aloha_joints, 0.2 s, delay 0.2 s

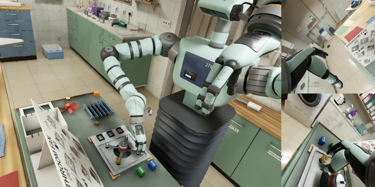R joints 72 42 -95 112 53 -42 52, 372 -7 904, 1 -1 -100, 43 90 0, 23, tips 10 15 104, 13 67 105, 5 36 58. L joints 106 74 -62 90 124 -110 76, 510 268 1368, 0 0 -100, -100 0 0, 81, tips 13 10 103, 18 -89 104, 3 -90 105. Torso joints 335. Base. Camera 797 367 1512, -62 -60 -51, -75 65 14
[1.850, 1.299, -1.075, 1.569, 2.159, -1.920, 1.326, 1.00, 0.013, 0.010, 0.103, 0.018, -0.089, 0.104, 0.003, -0.090, 0.105, 1.263, 0.737, -1.657, 1.959, 0.928, -0.739, 0.915, 0.29, 0.010, 0.015, 0.104, 0.013, 0.067, 0.105, 0.005, 0.036, 0.058, 0.335, 0.000, 0.000, 0.000]

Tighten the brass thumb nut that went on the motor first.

[1.849, 1.299, -1.075, 1.568, 2.159, -1.920, 1.325, 1.00, 0.013, 0.010, 0.103, 0.018, -0.089, 0.104, 0.003, -0.090, 0.105, 1.297, 0.747, -1.668, 1.970, 0.966, -0.720, 0.880, 0.28, 0.012, 0.015, 0.105, 0.013, 0.064, 0.105, 0.005, 0.037, 0.062, 0.335, 0.000, 0.000, 0.000]
